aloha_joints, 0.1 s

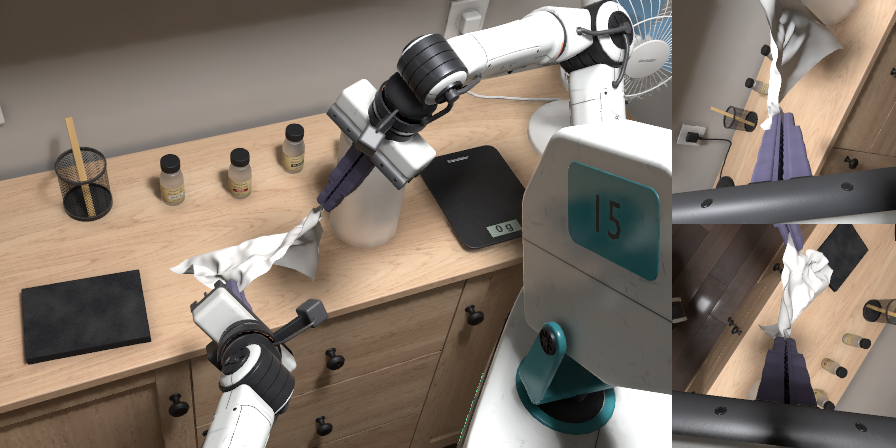R joints 148 51 -109 115 -64 87 -12, 411 -204 1131, 36 7 -93, 90 -30 32, 2. L joints 120 34 -111 120 -113 28 1, 484 -62 1048, 47 -69 -55, -75 1 -66, 2. Torso joints 306. Camera 176 516 1962, 19 -62 -76, -92 -39 9
[2.094, 0.591, -1.936, 2.089, -1.980, 0.496, 0.022, 0.01, 2.580, 0.898, -1.905, 2.008, -1.109, 1.516, -0.217, 0.01, 0.306]

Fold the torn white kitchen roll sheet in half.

[2.240, 0.525, -1.992, 2.026, -1.653, 0.565, -0.275, 0.02, 2.609, 0.933, -1.949, 2.126, -1.165, 1.436, -0.096, 0.00, 0.306]
